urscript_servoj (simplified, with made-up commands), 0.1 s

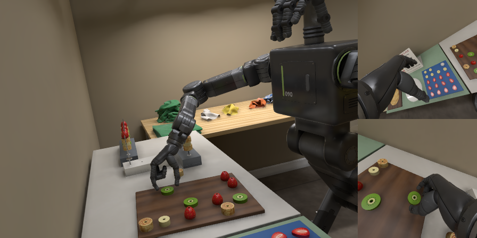R joints 72 42 -91 100 -141 51 -88, 543 -117 40, 6 37 -93, 98 -17 0, 35, tips 15 12 124, 15 81 126, 6 44 74, -10 40 66, -22 39 60. L joints 118 62 -56 104 91 -115 40, 362 328 483, 0 0 -100, -100 1 0, 96, tips 15 12 123, 21 -106 124, 4 -106 125, -13 -107 122, -28 -104 102. Torso joints 337. Base. Camera 785 761 480, -33 -91 -23, -92 37 -13
right: servoj([1.2640, 0.7415, -1.5851, 1.7433, -2.4621, 0.8976, -1.5361])
right: rq_move(161)
right: set_thumb([0.015, 0.012, 0.124])
right: set_index([0.015, 0.081, 0.126])
right: set_middle([0.006, 0.044, 0.074])
right: set_ring([-0.010, 0.040, 0.066])
right: set_little([-0.022, 0.039, 0.060])
left: servoj([2.0548, 1.0859, -0.9809, 1.8136, 1.5950, -2.0096, 0.7020])
left: rq_move(0)
left: set_thumb([0.015, 0.012, 0.123])
left: set_index([0.021, -0.106, 0.124])
left: set_middle([0.004, -0.106, 0.125])
left: set_ring([-0.013, -0.107, 0.122])
left: set_little([-0.028, -0.104, 0.102])
set_torso([0.337])
set_base([0.000, 0.000, 0.0000])

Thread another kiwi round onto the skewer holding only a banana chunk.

right: servoj([1.2437, 0.7348, -1.5881, 1.7297, -2.4869, 0.8839, -1.5259])
right: rq_move(170)
right: set_thumb([0.015, 0.015, 0.124])
right: set_index([0.015, 0.078, 0.126])
right: set_little([-0.021, 0.039, 0.060])
set_base([0.000, 0.000, -0.0002])
